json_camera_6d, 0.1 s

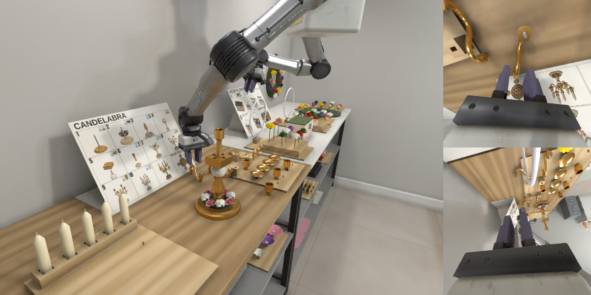R 134 -290 1303, -31 93 -18, 85 19 -48, 15. L -108 47 1016, 2 95 32, -85 19 -49, 28. Base. Camera 473, 2 -94 -34
{"right": {"position": [0.134, -0.290, 1.303], "rotation": [0.415, 0.304, 0.858, 0.854, 0.195, -0.482], "gripper": 0.015}, "left": {"position": [-0.108, 0.047, 1.016], "rotation": [0.526, 0.263, -0.809, -0.850, 0.187, -0.492], "gripper": 0.028}, "base": [0.000, 0.000, 0.000]}

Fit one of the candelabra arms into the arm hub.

{"right": {"position": [0.134, -0.290, 1.303], "rotation": [0.415, 0.304, 0.858, 0.854, 0.195, -0.482], "gripper": 0.015}, "left": {"position": [-0.108, 0.057, 1.021], "rotation": [0.526, 0.262, -0.809, -0.850, 0.187, -0.492], "gripper": 0.028}, "base": [0.000, 0.000, 0.000]}
